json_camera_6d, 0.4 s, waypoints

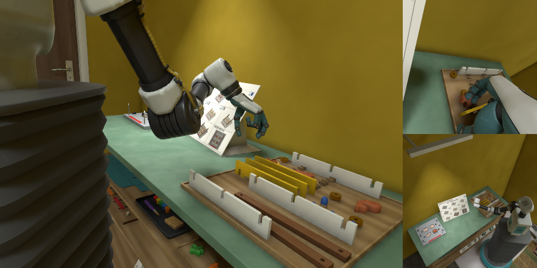R 158 -3 880, -2 96 27, 99 5 -12, 47, tips 15 16 124, 24 77 125, 7 78 125, -10 40 66, -21 39 60. Base. Camera 1126, 5 -96 -27
{"arm": {"position": [0.158, -0.003, 0.880], "rotation": [0.127, -0.269, 0.955, 0.992, 0.054, -0.117], "gripper": 0.047, "thumb": [0.015, 0.016, 0.124], "index": [0.024, 0.077, 0.125], "middle": [0.007, 0.078, 0.125], "ring": [-0.010, 0.040, 0.066], "little": [-0.021, 0.039, 0.060]}, "base": [0.000, 0.000, 0.000]}

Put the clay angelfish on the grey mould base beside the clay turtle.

{"arm": {"position": [0.220, 0.028, 0.846], "rotation": [0.438, -0.222, 0.871, 0.899, 0.119, -0.421], "gripper": 0.047, "thumb": [0.015, 0.016, 0.124], "index": [0.024, 0.078, 0.125], "middle": [0.007, 0.078, 0.125], "ring": [-0.010, 0.040, 0.065], "little": [-0.021, 0.039, 0.060]}, "base": [0.000, 0.000, 0.000]}
